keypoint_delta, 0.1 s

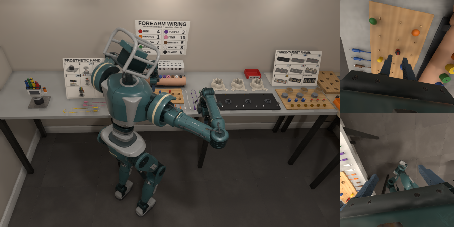R 266 1098 1065, 0 100 0, 15 0 -99, 110. L -55 1237 1506, 0 100 0, -4 0 100, 28. Base. Camera 2120, 4 71 71, 100 -6 0

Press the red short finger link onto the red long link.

R500500500 L500512500501500501501500501 B500500500
